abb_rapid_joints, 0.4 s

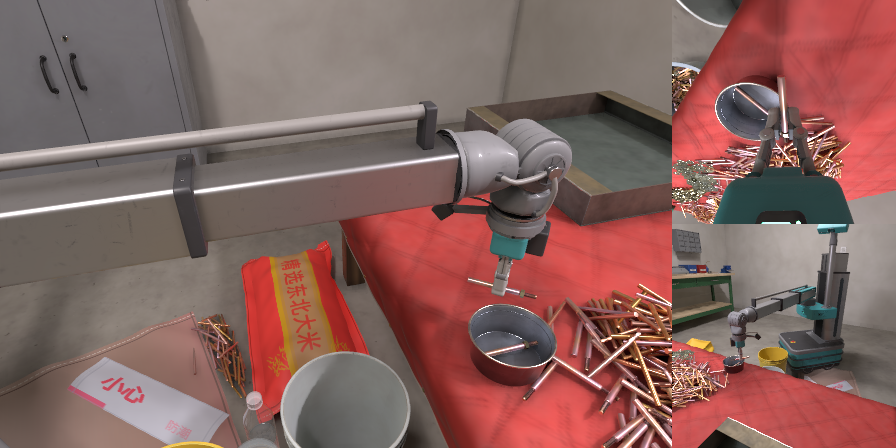R joints -45 266 248 0 -90 40, 751 705 89, 0 0 -100, -9 100 0, 7. Torso joints 235. Camera 816 193 516, -45 69 -56, 85 53 -3
MoveAbsJ [-45.2,266.0,247.8,0.0,-89.9,40.0], vmax, fine, tool0;
g_MoveTo 6.6;
Set_torso [234.6];

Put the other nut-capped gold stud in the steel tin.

MoveAbsJ [-42.9,262.8,244.8,-0.1,-89.9,37.8], vmax, fine, tool0;
g_MoveTo 0.0;
